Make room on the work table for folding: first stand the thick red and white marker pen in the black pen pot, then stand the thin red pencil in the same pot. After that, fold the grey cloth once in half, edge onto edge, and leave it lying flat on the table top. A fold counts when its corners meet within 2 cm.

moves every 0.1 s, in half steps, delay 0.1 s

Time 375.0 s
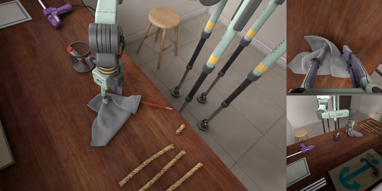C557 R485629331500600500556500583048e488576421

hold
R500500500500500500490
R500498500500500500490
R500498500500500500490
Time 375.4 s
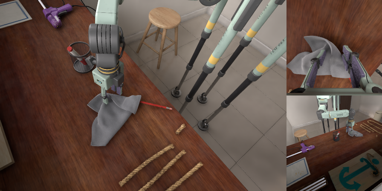C557 R485629331500600500556500583044e488576421

R498498500500500500490
R498498502500500500490
R500498500500500500487
R500500500
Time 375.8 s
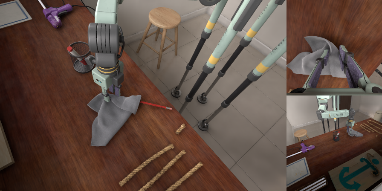C557 R485629331500600500556500583022e488576421

hold
hold
hold
hold
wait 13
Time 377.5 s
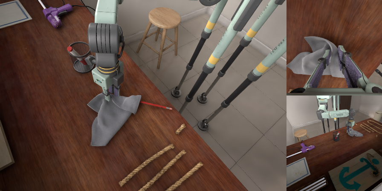C557 R485629331500600500556500583022e488576421

hold
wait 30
R500502500500500500495
R500504500500500500490
R500504500500500500490
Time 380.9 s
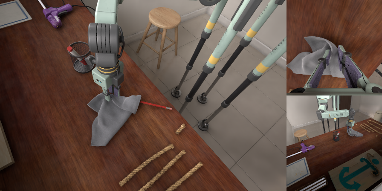C557 R484629331500600500556500583020e488576421

R502504500500500500496
R502504500500500500494
R500502500500500500494
R500500500500500500494
